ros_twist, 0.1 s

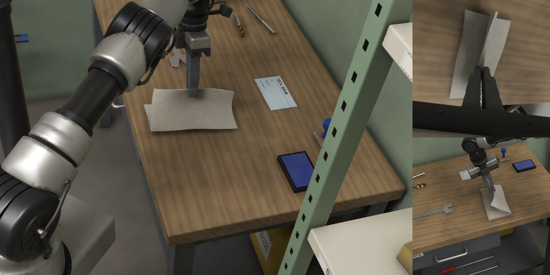R 0 634 902, 17 -18 -97, 68 -69 24, 4. Camera 458 -349 1868, -26 64 -72, 88 47 9

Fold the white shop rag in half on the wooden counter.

twist: {linear: {x: -0.013, y: 0.009, z: -0.024}, angular: {x: -0.05, y: -0.02, z: 0.00}}
gripper: {position: 0.000}
